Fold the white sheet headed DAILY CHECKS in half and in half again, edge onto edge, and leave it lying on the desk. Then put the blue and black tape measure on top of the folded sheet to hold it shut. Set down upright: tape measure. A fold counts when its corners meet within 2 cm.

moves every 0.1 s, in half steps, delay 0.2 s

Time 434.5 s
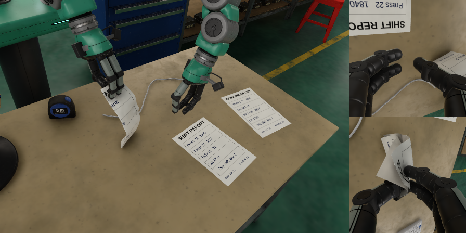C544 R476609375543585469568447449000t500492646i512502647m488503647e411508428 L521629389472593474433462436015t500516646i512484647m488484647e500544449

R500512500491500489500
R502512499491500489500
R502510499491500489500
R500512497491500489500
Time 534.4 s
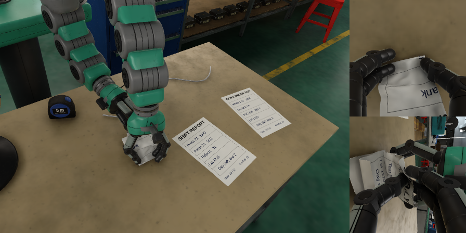C544 R495635368568529433518404478000t500492647i512505647m488504648e433554423 L502646355510598481407503463033t500526646i512475646m488475646e469555422

hold
hold
hold
hold
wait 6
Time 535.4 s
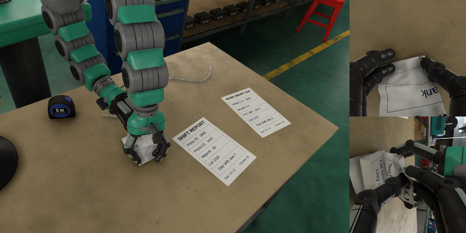C544 R495635368568528433518404478000t500492647i512505647m488504648e433554423 L502646355510598481407503463034t500526646i512475646m488475646e469555422

hold
hold
hold
hold
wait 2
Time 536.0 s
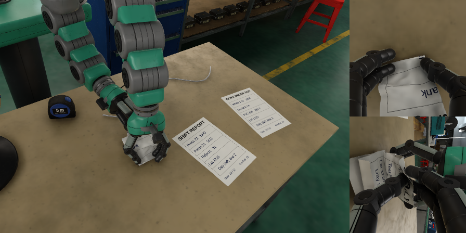C544 R495635368568528433518404478000t500492647i512505647m488504648e433554423 L502646355510598481407503463034t500526646i512475646m488475646e469555422

hold
hold
hold
Lm500489504
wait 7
R500500500501500502500
R500500500502500503500
R498500501504500505500
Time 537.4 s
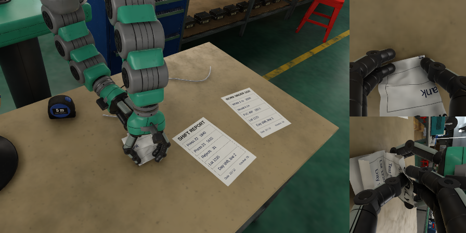C544 R495635368568528433518404478000t500492647i512505647m488504648e433554423 L502646355510598481407503463034t500526646i512475646m488475647e469555421

R498502501505500503500
R500502500507500505500
R500500500506500508500
R500500503506500508500 Lm500489503
